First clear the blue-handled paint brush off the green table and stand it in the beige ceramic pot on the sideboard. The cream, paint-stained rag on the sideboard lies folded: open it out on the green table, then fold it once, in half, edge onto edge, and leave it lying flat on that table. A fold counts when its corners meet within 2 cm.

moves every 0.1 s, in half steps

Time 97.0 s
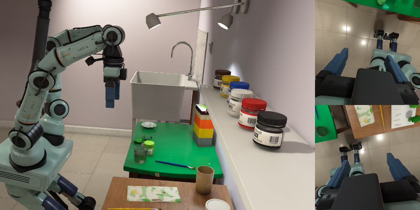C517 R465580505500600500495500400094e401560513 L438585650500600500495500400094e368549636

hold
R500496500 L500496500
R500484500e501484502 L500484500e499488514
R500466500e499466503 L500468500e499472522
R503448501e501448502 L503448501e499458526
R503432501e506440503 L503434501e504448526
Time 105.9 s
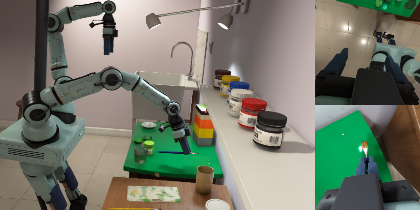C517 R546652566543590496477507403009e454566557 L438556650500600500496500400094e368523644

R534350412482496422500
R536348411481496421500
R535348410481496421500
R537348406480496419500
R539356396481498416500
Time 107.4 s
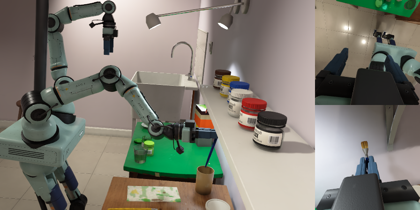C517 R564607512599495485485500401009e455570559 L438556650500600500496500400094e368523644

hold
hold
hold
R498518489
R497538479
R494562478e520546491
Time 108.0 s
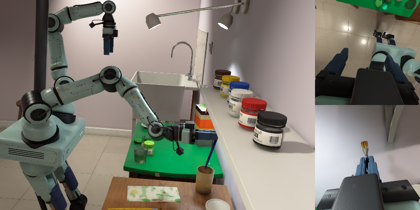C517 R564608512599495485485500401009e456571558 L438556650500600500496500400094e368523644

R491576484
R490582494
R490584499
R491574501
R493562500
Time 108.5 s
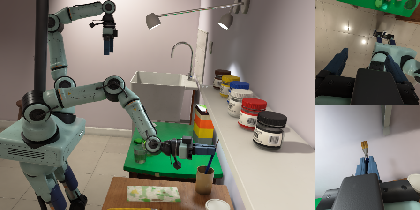C517 R562622510599495485485500401009e459581558 L438556650500600500496500400094e368522644

R496538500
hold
hold
hold
hold
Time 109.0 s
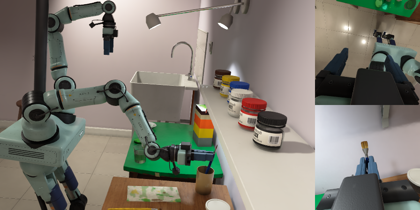C517 R561629509599495485485500401009e460584557 L438556650500600500496500400094e368522644

R498500501500500500515 L510516473500508500495
R494500501500500500518 L518534443499516498488
R469496507 L530554406497528499500
R440492508500500500503e486472531 L538568380496534498493
R410488504499500503500e480456537 L543576363495538499500
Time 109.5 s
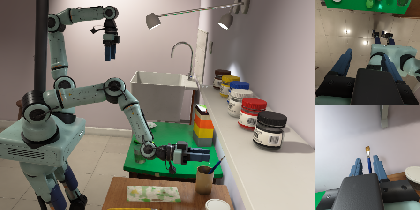C517 R558628510599495485485500401030e459583559 L442563639500600499484499401075e369522645

R392484494501498509500e475442533 L544580358494540497492
R386478465502498520500 L543582356494542497500
R384474434503498533500 L544582354495542496493
R386470405505498544500 L544582354495542496500
R387470388505498553503e462386432 L545582353495542496493
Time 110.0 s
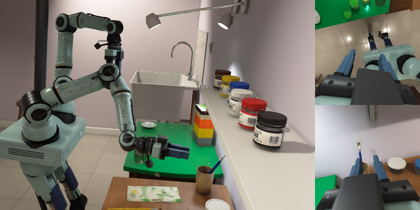C517 R535623501598512486486499401031e454568560 L452580609501600496456497410053e384521648

R387470379507498556500e455390420 L545582353494542494500
R386470374506496557500e450400416 L545582353494542494492
R385470372506496557500e447410413 L546582350494542494500
R384468373506496557500e447424413 L547582352494542494493
R384466373506498557500e452440419 L546582350494542494500
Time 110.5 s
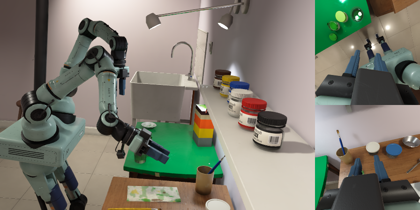C517 R513617477587548490490498401033e445548544 L461596580503600493432497426038e413526646

R383468376506498557503e463458425 L547584352494542494496
R382468375506498557500e477480425 L547584352494542494500
R380466376504496558500e489498423 L547584352494542494500
R380466376504496558500e498512418 L547584352496542493500
R379464377504498558500e502524408 L547584352496542493496
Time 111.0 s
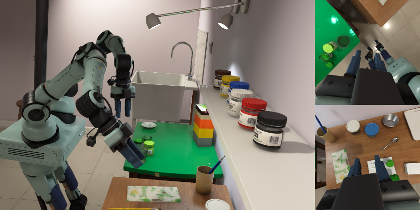C517 R493611455567574493492498400036e440544529 L469610555503599489416497446034e440539630

R380464378506498557500e500534398 L548584353498542492500
R380462378506498557503 L549586355497540490500
R381462380506498557500 L548586356497540490500
R384462385506498554500 L548586356497540490500
R400466401505498548500 L548584356497542490500
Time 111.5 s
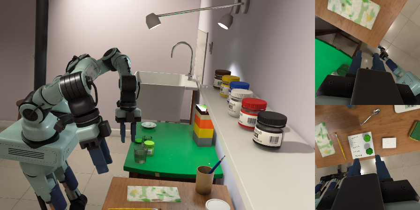C517 R471603431534594497495499400039e439552507 L478626527505599486404500471030e452557605

R420472419503498537500 L546580361497540490500
R449482449503498524500 L541570381498534492500
R472492472 L534558404498528492500
L523538440
hold
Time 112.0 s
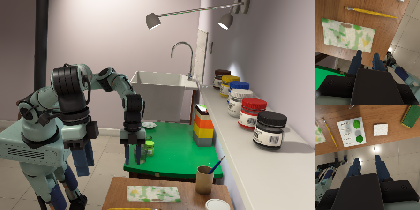C517 R460600420518598500495500400039e434558492 L485640504506598484400505494030e450576581

L508508490
hold
hold
L502500499
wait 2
L496524493
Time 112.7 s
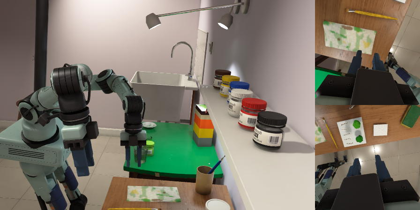C517 R460600420518598499496500400039e434558492 L486640503506598483400505494030e449578579

L494548485
L489578477
R500500500 L487592470498500501503
L488590472
L490582476
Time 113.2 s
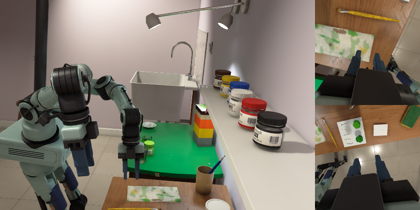C517 R460600420518598499496500400039e434558492 L484651499506598483400505494033e448585575

L494566485
L496552489
L499542494
L498538497
L501536497
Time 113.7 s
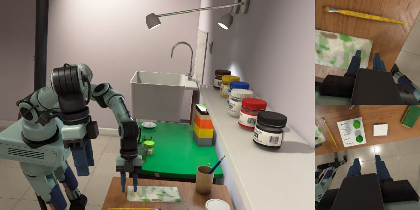C517 R460600420518598499496500400039e434558492 L483663496506598483400505494033e446592572

L500532500
L500524500
L500512500
hold
hold
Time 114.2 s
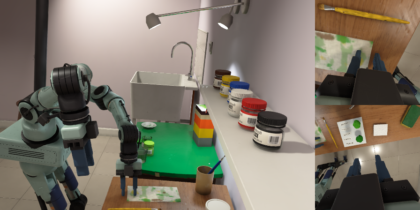C517 R460600420518598499496500400039e434558492 L483667496506598482400505494033e446595572

L504508500502500499491
L507508500502500499486
L512506500
L510506501500502500492
L510504501
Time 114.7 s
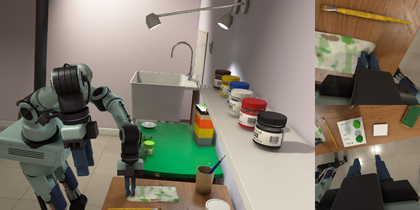C517 R460600420518598499496500400039e434558492 L485667496506598483400505494011e445596571

L510502501500500500495
L513500502500500500495
L513500502
L510502501
L507498500499500498500
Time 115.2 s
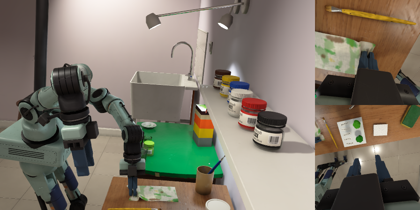C517 R460600420518598499496500400039e434558492 L487667497506598483400505495005e444597570

L506480499492500495490
L512458500485502490500
L514440501478502487500e550424568
L515434503477502485500e543426570
L510450501482502490500
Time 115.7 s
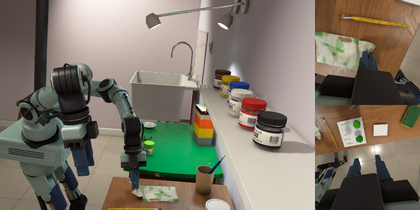C517 R460600420518598499496500400039e434558492 L489658497513595473401512494003e450588578

L504470500
hold
hold
hold
hold
L511476507501500497500
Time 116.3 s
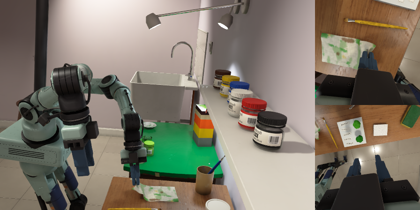C517 R460600420518598499496500400039e434558492 L489656497514594469401513495003e452584582

L526452513501500495500
L542420517502500487500
L555402519502498483500
L566386517502496471500
L574378519504494463500
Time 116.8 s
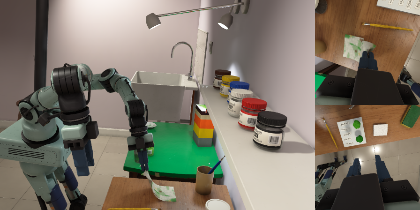C517 R460600420518598499496500400039e434558492 L497642500522593470403522494003e452577584

L578382538504494460500
L574394563506494464500
L566420596506494475500
L555444621506492487500e516436595
L545464636506492494500e519442607
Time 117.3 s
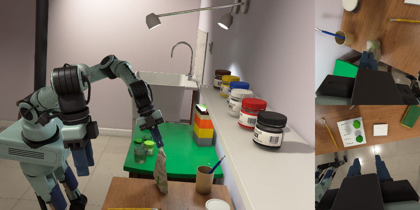C517 R460600420518598499496500400039e434558492 L512622515543587476410542491003e451563593

L539472642506492499500
L536476644507492500500
L536478644507492500500
L537484645506492499500
L539488644505494497500
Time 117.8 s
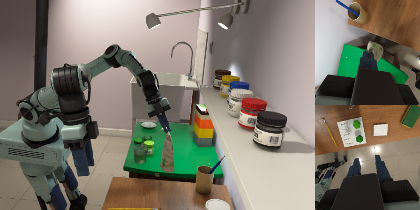C517 R460600420518598499496500400039e434558492 L519618543545587481411543488003e452554613

L538494647504494495500
L540498646506494494500e486474594
L538500647505492492500e482478592
L539500644505492492500
L537500645505492492500
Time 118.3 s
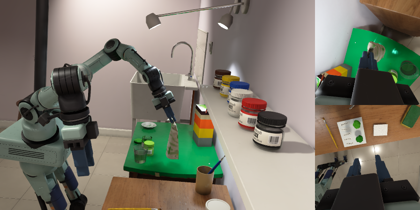C517 R460600420518598499496500400039e434558492 L526617571549586486413548485003e449548632

L537500645505494492500
L538500647505494492500
L540500646505494492500
L540498646503494494500
L537498645505492492500
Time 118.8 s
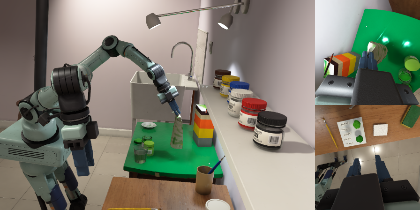C517 R460600420518598499496500400039e434558492 L534617600554584491416552484003e444546645

L537498645505492492500
L537500645505492492500
L540502646504494491500
L540506646504494491500
L540512646504494491500e492524558
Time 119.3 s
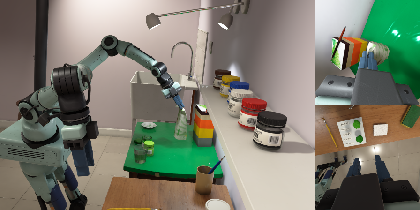C517 R460600420518598499496500400039e434558492 L540617625558581495420557482003e440546655

L537518645504494491500
L538524643503496489500
L536528636503496489500
L532528625501496490500
L528526611502496492500
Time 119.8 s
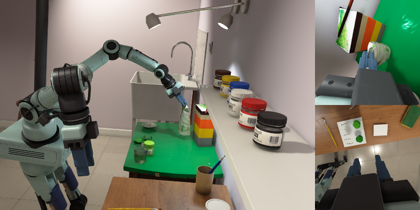C517 R460600420518598499496500400039e434558492 L548622655564577499424562480003e440553666

L523520591502496492500
L518516570
L512510544
hold
hold
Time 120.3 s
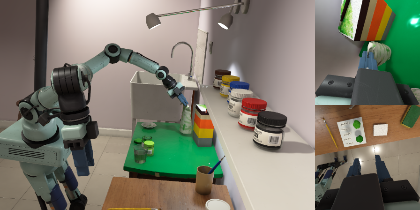C517 R460600420518598499496500400039e434558492 L551625666566575500426565480003e441558671

hold
hold
hold
hold
hold
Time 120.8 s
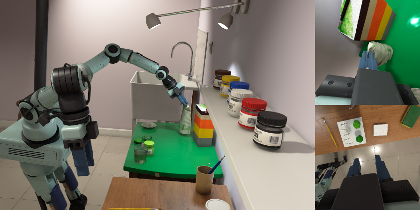C517 R460600420518598499496500400039e434558492 L551625666566575500426565480003e441559671

hold
hold
hold
hold
hold
hold
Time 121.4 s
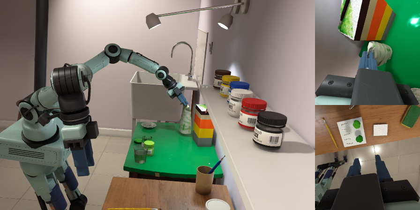C517 R460600420518598499496500400039e434558492 L551625666566575500426565480003e441559671

hold
hold
L484520496497500506500
L467542491495500515500
L445560486492500526500
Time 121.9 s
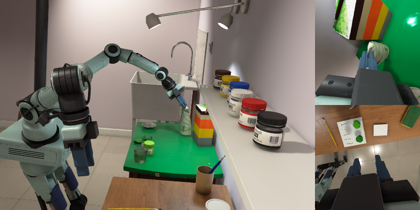C517 R460600420518598499496500400039e434558492 L549627666564577500425562479003e440559671

L431564481491500533500
L421564477491500536500
L417564477492500537500
L417564477493500535500
L418566479494500534500
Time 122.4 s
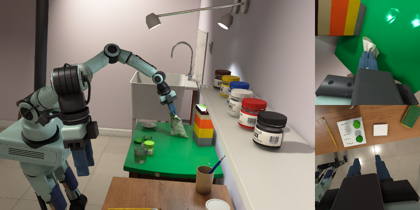C517 R460600420518598499496500400039e434558492 L535640662545589495413543476003e439559673

L421568479497500530500
L423568480498498529500
L423572480498498529500
L428574480499498531500e509520504
L431578481499498531500
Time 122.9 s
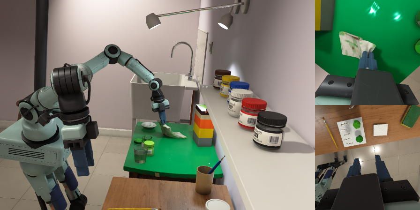C517 R460600420518598499496500400039e434558492 L518655657525597493406522474003e440560673

L434580483501498530500
L440582484500498523500
L447582485501500518500
L458576488500500512500
L467568491
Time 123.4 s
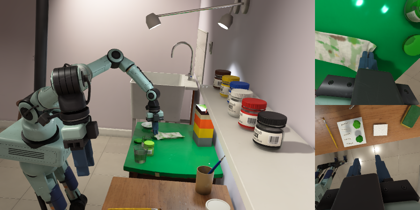C517 R460600420518598499496500400039e434558492 L508670654511599494404509474003e443566674

L478546494
hold
hold
hold
hold
L496502500500500500511
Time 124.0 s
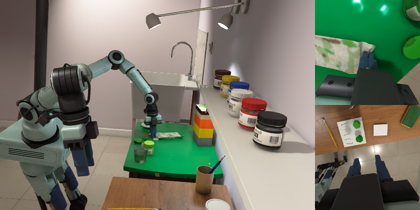C517 R460600420518598499496500400039e434558492 L506674654511599494404509474003e444568674

L493502500500500500521
L490502499
L489496497
L487474498
L489448497500494500510
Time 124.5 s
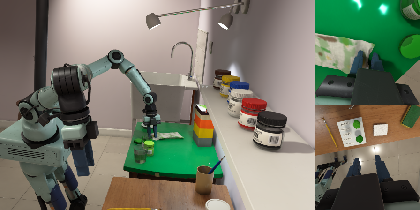C517 R460600420518598499496500400039e434558492 L504674653511599494404509474024e443567674

L495432499499472503500
L497434499499446505510
L504444500500426507500
L505454501498416508510
L508460502498412508500
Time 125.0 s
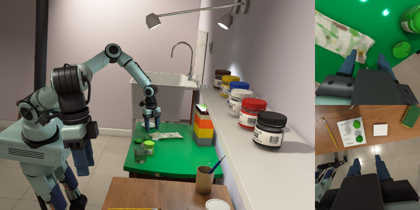C517 R460600420518598499496500400039e434558492 L503662653510599497418506444054e441558670

L506462503498410508511e501480478
L506464503498410508500
L508462502498410508510
L506464503498410508500
L507464500498410508509
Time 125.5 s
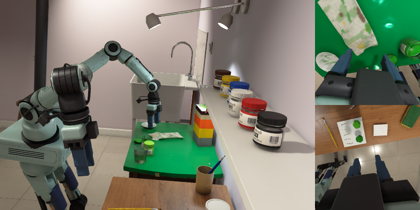C517 R460600420518598499496500400039e434558492 L505655654505600500464502407075e441554665

L505464501500412507500
L505466501500416507506
L505470501499426505500
L504476500499440505500
L503484501499460503500
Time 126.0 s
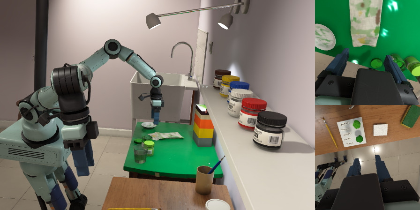C517 R460600420518598499496500400039e434558492 L506649654501600500518500402090e442551661

hold
hold
hold
hold
L493522511500498500483
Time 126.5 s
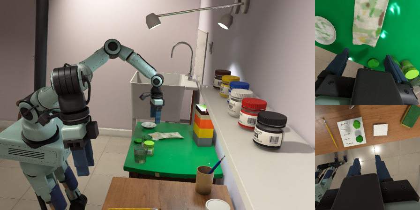C517 R460600420518598499496500400039e434558492 L506648654500600500527500404090e442551661

L486544524500496500460
L477572539501492502466
L475584547501490502478
L473588548501490502500
L475584545500490500497
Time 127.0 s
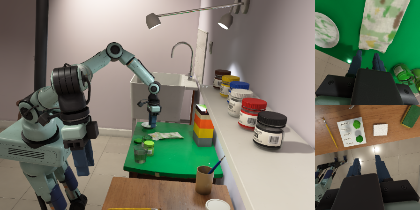C517 R460600420518598499496500400039e434558492 L502660661499600501531501405030e443555664

L481570534
L487558522
L493546511500498500500e510528513
L498540504
L500536500
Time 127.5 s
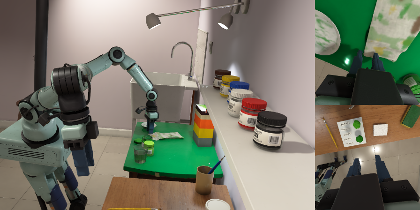C517 R460600420518598499496500400039e434558492 L500671665499600501534501406027e446561667

L500532500
L500522500
L500514500
hold
hold
hold
